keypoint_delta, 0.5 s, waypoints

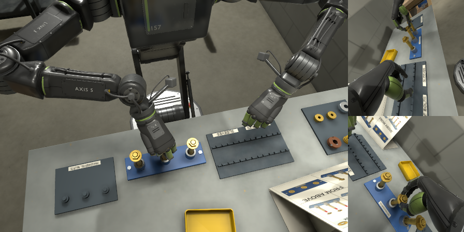R -22 648 237, 0 100 1, 57 0 -82, 18, tips 15 28 125, 24 62 125, 7 62 125, -10 42 56, -22 42 51. L 263 663 341, 0 100 0, 73 0 68, 19, tips 15 -23 124, 15 -71 125, 6 -43 74, -10 -40 65, -21 -39 60. Base. Camera 786, 1 88 47, 100 -1 0

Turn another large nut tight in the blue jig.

R501501501532501488468500509t502514496i499494499m500493497r500499500l500500500 L501500500502500503496500497t500500500i500500500m500500500r500500500l500500500 B500500500
